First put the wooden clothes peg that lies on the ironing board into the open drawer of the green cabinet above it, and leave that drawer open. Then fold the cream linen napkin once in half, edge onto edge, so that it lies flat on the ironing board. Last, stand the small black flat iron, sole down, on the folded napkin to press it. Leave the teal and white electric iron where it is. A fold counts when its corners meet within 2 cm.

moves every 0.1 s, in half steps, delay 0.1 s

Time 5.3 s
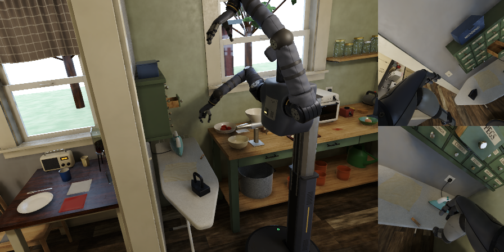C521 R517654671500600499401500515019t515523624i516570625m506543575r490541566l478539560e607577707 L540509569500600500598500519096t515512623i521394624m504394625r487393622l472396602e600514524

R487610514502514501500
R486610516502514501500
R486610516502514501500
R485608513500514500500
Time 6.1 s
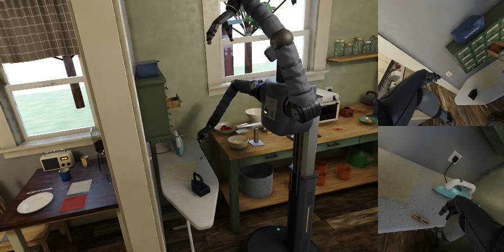C521 R509700675501600500405501532019t515523624i516570625m506543575r490541566l478539560e583598705 L540509569500600500598500519096t515512623i521394624m504394625r487393622l472396602e600514524

R489522491
hold
R500498500
hold
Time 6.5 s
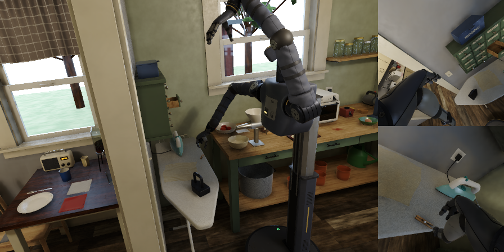C521 R507704673500600500405500532019t515523624i516570625m506543575r490541566l478539560e579603703 L540509569500600500598500519096t515512623i521394624m504394625r487393622l472396602e600514525

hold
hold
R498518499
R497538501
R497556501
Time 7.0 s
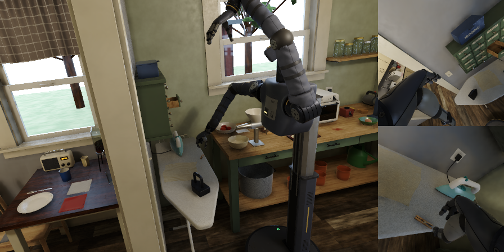C521 R507705674500600500405500532019t515523624i516570625m506543575r490541566l478539560e578604703 L540509569500600500598500519096t515512623i521394624m504394625r487393622l472396602e600514525

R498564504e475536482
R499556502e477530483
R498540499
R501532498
